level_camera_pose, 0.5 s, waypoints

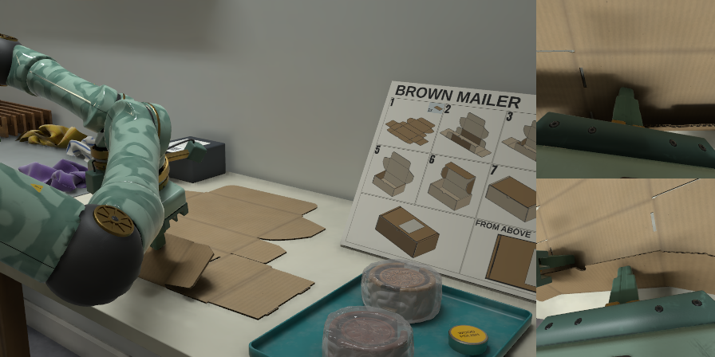R -171 366 912, 1 91 42, 78 26 -57, 0. L -259 401 1039, 1 100 0, 63 0 -78, 0. Base. Camera 1196, 0 28 96, 100 0 0
R457591478501591542578526443000 L435600510501600500563500422000 B500500500

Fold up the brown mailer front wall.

R458592478501591542578526443000 L435602509500600500563500422000
